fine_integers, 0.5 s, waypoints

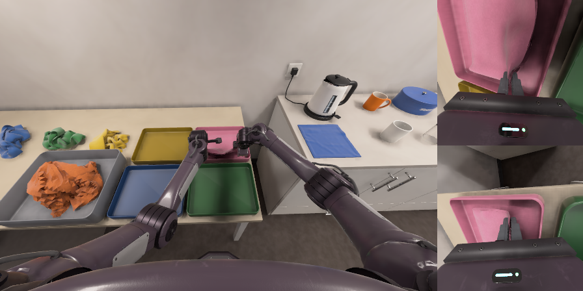R 669 -115 39, 40 1 -92, -92 -2 -40, 5. L 664 87 38, 39 2 -92, -92 -3 -39, 6. Base. Head 0 50. Camera 134 0 720, 64 0 -77, 0 -100 0
66871,-11511,3948,-20192,19656,-4108,456,66398,8729,3837,-20246,19637,-4006,632,0,0,0,9,8743

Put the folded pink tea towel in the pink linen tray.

66599,-11635,3463,-20364,19828,-3855,0,66146,8669,3342,-20351,19745,-3829,622,-7,18,1,3,8742
